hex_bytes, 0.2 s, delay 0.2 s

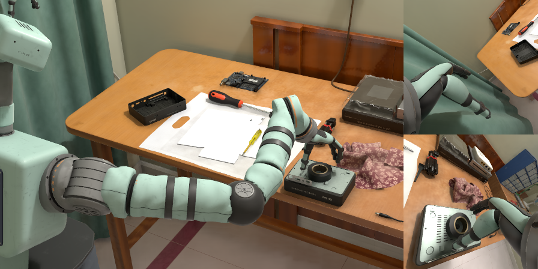R 234 938 1263, 0 100 -1, 95 0 32, 79, tips 12 -7 104, 18 85 105, 4 85 106. L -556 645 1666, 0 100 0, -52 0 -85, 81, tips 13 10 103, 18 -89 104, 3 -89 105. Camera 1017, -4 55 83, 100 7 0

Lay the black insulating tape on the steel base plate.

6E5793690800800800039800800800800800800800800800800800800800800800000800800800800800800800800800
